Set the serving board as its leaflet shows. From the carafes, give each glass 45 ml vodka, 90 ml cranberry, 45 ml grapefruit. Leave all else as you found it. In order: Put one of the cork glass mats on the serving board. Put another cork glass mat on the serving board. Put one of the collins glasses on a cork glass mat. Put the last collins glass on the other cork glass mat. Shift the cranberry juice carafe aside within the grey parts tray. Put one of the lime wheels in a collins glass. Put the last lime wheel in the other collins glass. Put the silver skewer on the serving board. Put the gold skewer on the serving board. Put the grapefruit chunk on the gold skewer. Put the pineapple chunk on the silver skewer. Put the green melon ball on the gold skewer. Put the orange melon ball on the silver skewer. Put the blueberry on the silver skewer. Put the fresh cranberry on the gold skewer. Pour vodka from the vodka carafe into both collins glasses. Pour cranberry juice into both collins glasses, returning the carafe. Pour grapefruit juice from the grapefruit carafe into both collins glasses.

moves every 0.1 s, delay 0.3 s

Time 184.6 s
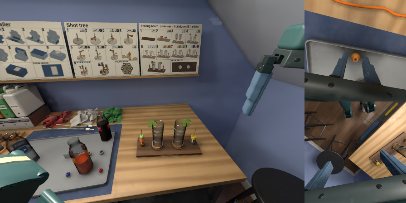C529 R557530286500600500410500544110e610509246 L338624319500600500487500599034e373547257 E526529

hold
L500500500500500500476
hold
hold
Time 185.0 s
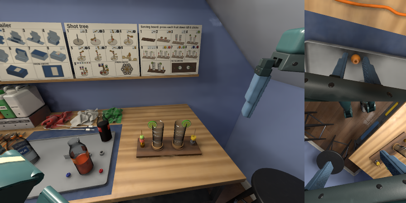C529 R557531286500600500410500544110e611510246 L338627319500600500487500599034e373549257 E526529

hold
L500499500
L500492500
L500486500
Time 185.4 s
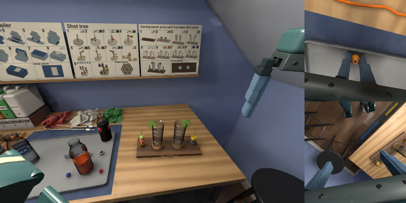C529 R557531286500600500410500544110e611510246 L338627319500600500487500599020e373549257 E526529

L499485500
L499488500
L499491500
L500494499
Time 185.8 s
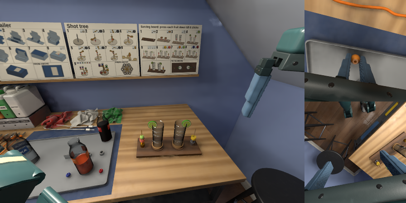C529 R557531286500600500410500544110e611510246 L338624319500600500487500599020e373548256 E526529

hold
hold
hold
L500485500
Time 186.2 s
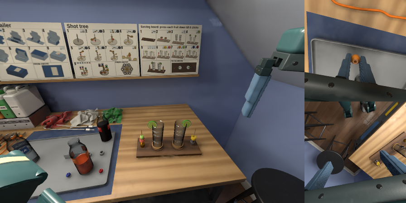C529 R557531286500600500410500544110e611510246 L338620319500600500487500599020e373547255 E526529

L500468500
L500453501
L502446502
L504442503
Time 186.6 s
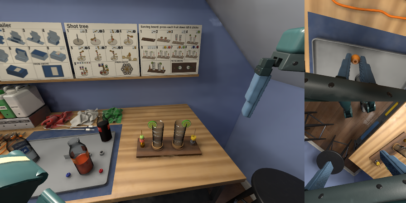C529 R557531286500600500410500544110e611510246 L338618319500600500487500599020e374546255 E526529

L508442503
L520449504
L534459505
L546475508e501497495
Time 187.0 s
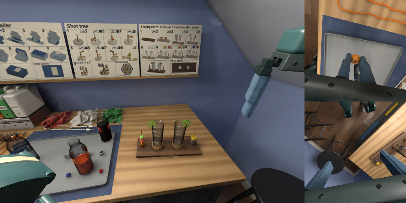C529 R557531286500600500410500544110e611510246 L339596320500600501487499599020e374540253 E526529

L553488510
L557497511
L558500510
L559501510
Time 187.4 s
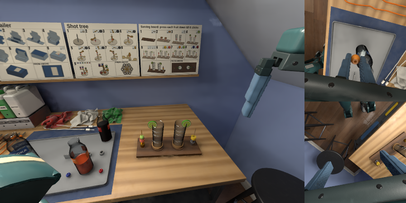C529 R557531286500600500410500544110e611510246 L351579322499600501487499599020e374535251 E526529

L558501511
L558501512
L557500512
L557499511e499507527
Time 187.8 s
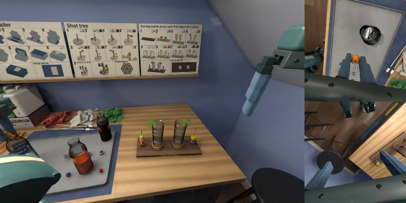C529 R557530286500600500410500544110e610510246 L375578326499600500487499599020e374535252 E526529

L558499510
L558500510
L557501510
L557501511
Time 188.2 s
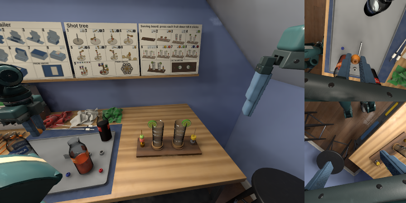C529 R557530286500600500410500544110e610510246 L398577330499600500487500599020e374536261 E526529

L558501511
L559501510
L559501511
L559501511
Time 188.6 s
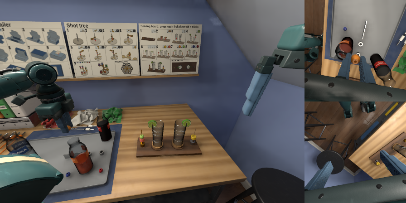C529 R557530286500600500410500544110e610510246 L422577335500600500487500599020e376539278 E526529

L559500511
L558499512e541513550
L557500512e543505544
L557501511e543496538
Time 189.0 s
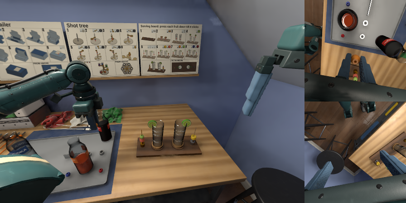C529 R557530286500600500410500544110e610510246 L447578339500600500487500599020e387546301 E526529

L558502510e543489533
Re500499500 L558501510e544482528
L557500510e546483524
L556500510e549488521
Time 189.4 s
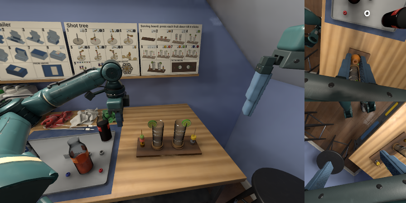C529 R557530286500600500410500544110e610509246 L471578343500600500487500599020e405549320 E526529

L556500510
L556500511
L556500512
L557500511
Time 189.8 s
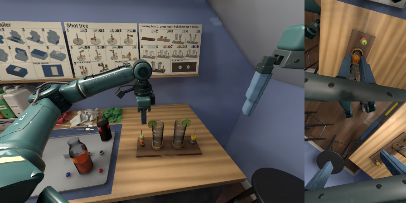C529 R557530286500600500410500544110e610509246 L495578347499600500487500599020e425543331 E526529

L558500511
L559500512
L559501513
L558506512
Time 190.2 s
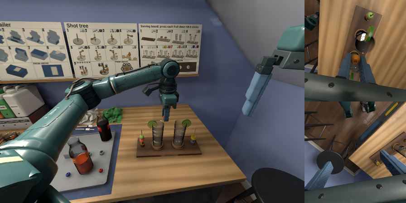C529 R557530286500600500410500544110e610510246 L518578352499600500487500599020e448542335 E526529

L554513512
L541526508
L526535505e528511488
L512533503
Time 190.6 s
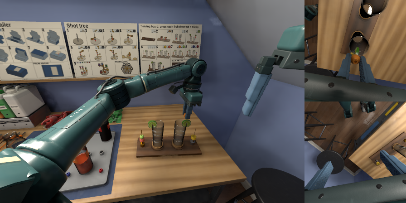C529 R557530286500600500410500544110e610510246 L543578356499600500487500599020e474540332 E526529

L504523502
L500514500
L499509500
hold
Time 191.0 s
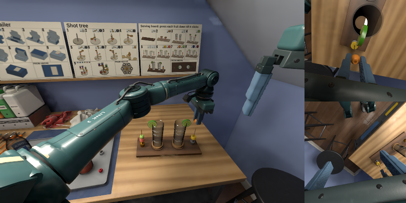C529 R557530286500600500410500544110e610509246 L555590358500600500487499599020e488543326 E526529

L500502500
hold
hold
hold
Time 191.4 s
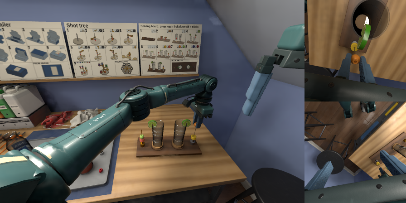C529 R557530286500600500410500544110e610509246 L556594358500600500487500599020e488545326 E526529

L501501498
L501501497
L501501498
hold
hold
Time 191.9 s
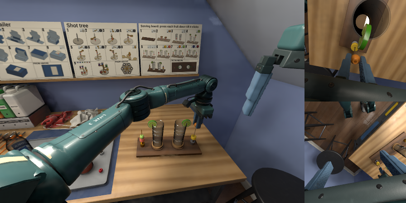C529 R557530286500600500410500544110e610509246 L556594358500600500487500599020e488545326 E526529

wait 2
L500501501
L499505500
L499510500
L500515500
L501519501
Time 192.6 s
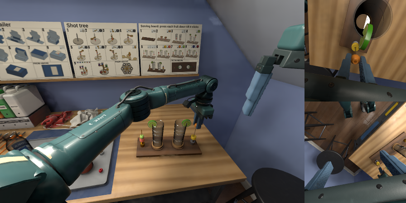C529 R557530286500600500410500544110e610509246 L556595358500600500487500599020e488546326 E526529

L500521500
L499521500
L499521500
L500520499
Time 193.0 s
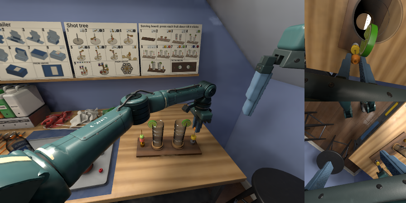C529 R557530286500600500410500544110e610509246 L556602358500600500487500599020e488549326 E526529

L500514499
L500508500
L500505500
hold
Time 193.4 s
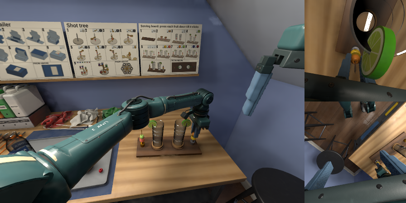C529 R557530286500600500410500544110e610509246 L556610358500600500487500599020e487553326 E526529

hold
L500500500
L499497500
L499496500
hold
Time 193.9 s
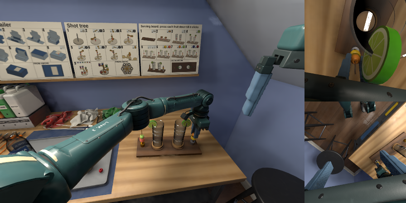C529 R557530286500600500410500544110e611510246 L556610358500600501487499599020e487554326 E526529

hold
hold
L500503500
L500505499
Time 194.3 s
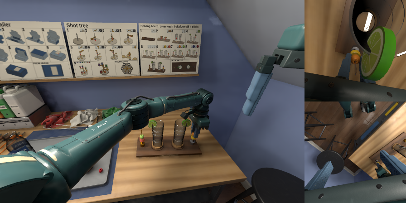C529 R557530286500600500410500544110e610509246 L556609358500600500487500599020e487554326 E526529

L500505499
L500502500500500500514
hold
hold
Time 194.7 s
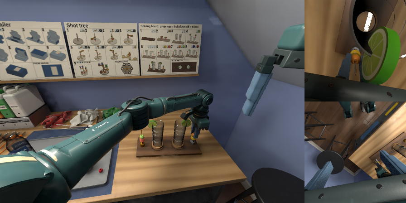C529 R557530286500600500410500544110e610509246 L556610358500600501487499599020e487554326 E526529

hold
L500500499
hold
hold
hold
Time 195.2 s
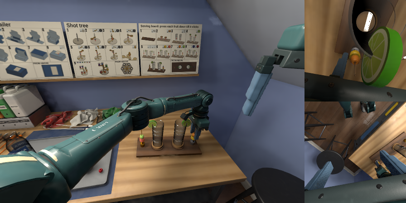C529 R557530286500600500410500544110e610509246 L556611358500600501487500599034e487554326 E526529

L500486500500501500500
L499469500500502500500e499481503
L500454500501504500500
L499447500501505500495
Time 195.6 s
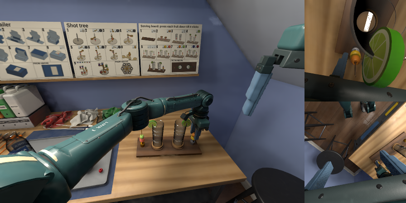C529 R557530286500600500410500544110e610509246 L555610358500600500487500599034e487554326 E526529

L494444498501507500500
L485446496501509500500
L469461493501513500500
L456477490502516500500e450491518
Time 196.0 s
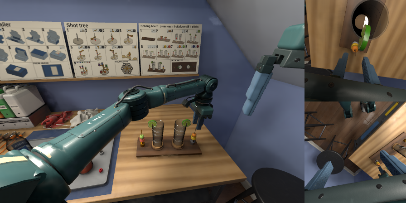C529 R557530286500600500410500544110e610509246 L555591357501600502493499600029e486545327 E526529

L448491486502518501500e440498516
L446498483502519501500e438501511
L445502483502519501500e441508507
L444502485502519501500e442508502
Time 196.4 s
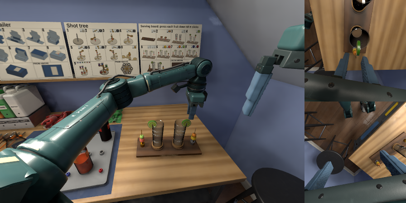C529 R557530286500600500410500544110e610510246 L541577354501600505513495599029e473539332 E526529

L443502486502519501500e442506497
L442502485501519501500e442505492
L443501485501519501500e442502487
L443501484502518502500e444505483
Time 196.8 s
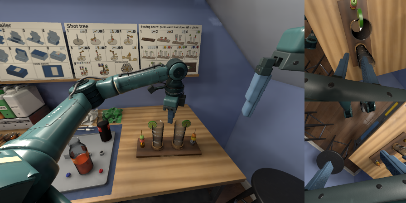C529 R557531286500600500410500544110e611510246 L519577348502600508539492592029e448540335 E526529

L443500484503518502500e445505478
L443500485502519502500e444502472
L443500486502519502500e446504467
L444501486502519502500e447504461
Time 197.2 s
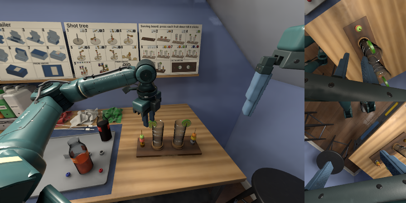C529 R557530286500600500410500544110e611510246 L495577341503599511562489578029e424542330 E526529

L445502485502519502500
L444501485503519503500
L443501484503518503500
L443501485503518503500
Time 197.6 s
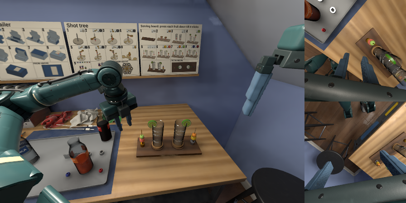C529 R557530286500600500410500544110e610510246 L471576336505599514581488557029e401543317 E526529

L443500484503518503500
L444498484503519503500e474506429
L445498484503519503500e484510430
L447501484503519504500e492512435
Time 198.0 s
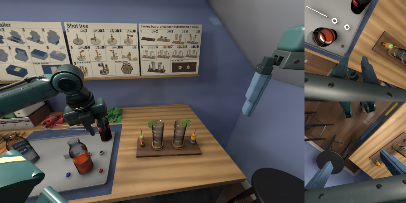C529 R557530286500600500410500544110e611510246 L448577329505598518594489534029e382544293 E526529

L448509485503518504500e497512434
L453520486503518504500e503513439
L466536490503516503500e507512451
L480549495502514503500e506509463
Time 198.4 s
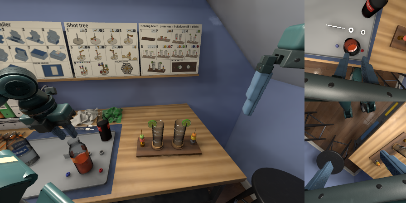C529 R557530286500600500410500544110e610510246 L425577323506598521599492507029e374548263 E526529

L491556499502511503500e505506477
L498557500502509502500e504503489
L501552501502508502500e501501494
L500544501501506502500
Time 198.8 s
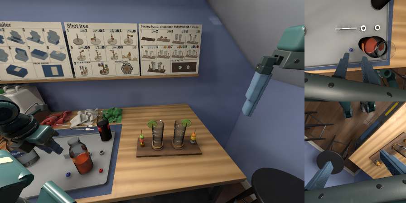C529 R557530286500600500410500544110e610510246 L412593319507597523599496485029e375553242 E526529

L500531501501504501500
L500520500501503501500e498488504
L500512500
L500507500500501500500
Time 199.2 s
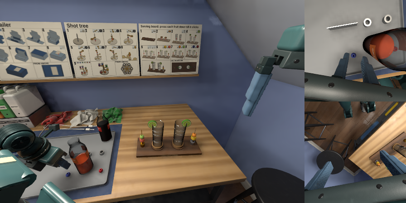C529 R557530286500600500410500544110e610510246 L412614320507597524597499475029e376553239 E526529

L500503500
hold
hold
hold
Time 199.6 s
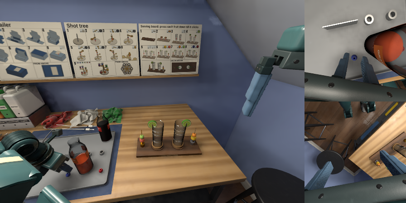C529 R557530286500600500410500544110e610510246 L412618320507597524596499473029e375550240 E526529

L500508499e499494503
L499516498e498487507
L499517498e497487509
L499513500e498491508
L500509500e499493508
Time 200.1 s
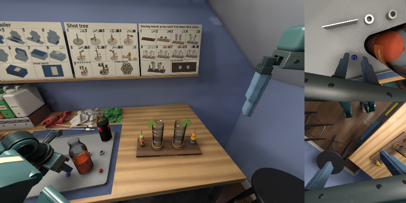C529 R557530286500600500410500544110e610510246 L412619320508597525596499473029e375550241 E526529

L501505500e499492507
L501502500e499496502
Le500500500
hold
